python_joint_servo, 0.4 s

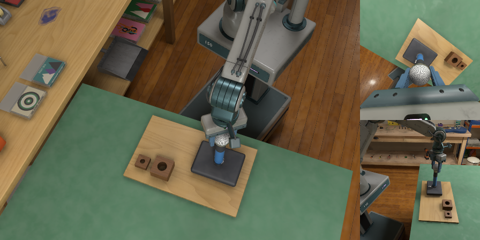R joints -46 32 -28 86 16 66 139, 551 256 205, 0 0 -100, 83 -55 0, 48. Torso joints 530. Camera 980 495 1172, -36 -33 -87, -63 78 -3
arm.servo_j([-0.809, 0.556, -0.483, 1.496, 0.275, 1.154, 2.434])
arm.gripper.move(0.048)
torso.move(0.530)

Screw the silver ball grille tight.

arm.servo_j([-0.900, 0.582, -0.624, 1.503, 0.359, 1.167, 3.013])
arm.gripper.move(0.044)
